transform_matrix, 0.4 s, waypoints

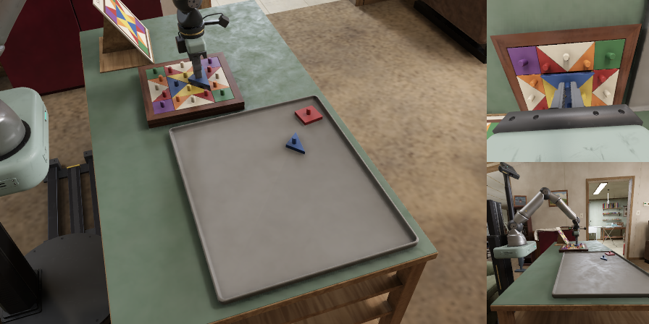R 563 149 62, 0 0 -100, -2 -100 0, 11. Base. Camera 394 -947 800, 18 68 -71, 95 -30 -5
matrix: 1.000 -0.024 -0.001 0.563 -0.024 -1.000 -0.003 0.149 -0.001 0.003 -1.000 0.062; gripper: 0.011
base: 0.000 0.000 0.000

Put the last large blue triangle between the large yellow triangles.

matrix: 1.000 -0.024 0.000 0.563 -0.024 -1.000 -0.003 0.149 0.000 0.003 -1.000 0.058; gripper: 0.000
